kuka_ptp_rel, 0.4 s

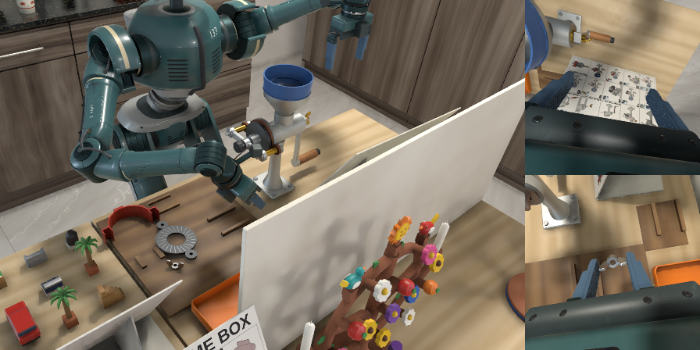R joints 63 34 -51 83 -89 84 -54, 540 -112 915, 4 58 -81, 100 4 7, 41. L joints 128 47 -97 88 116 -111 44, 440 264 1150, 0 0 -100, 0 100 0, 110. Torso joints 330. Base. Camera 1192 -697 1682, -58 54 -62, 64 77 7

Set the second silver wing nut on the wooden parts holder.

R: PTP_REL {A1 10.77, A2 -14.51, A3 -16.63, A4 -18.32, A5 -16.15, A6 10.84, A7 3.77}
R: GRIP(35.3)
L: PTP_REL {A1 0.03, A2 -0.13, A3 0.01, A4 -0.02, A5 0.03, A6 -0.02, A7 0.11}
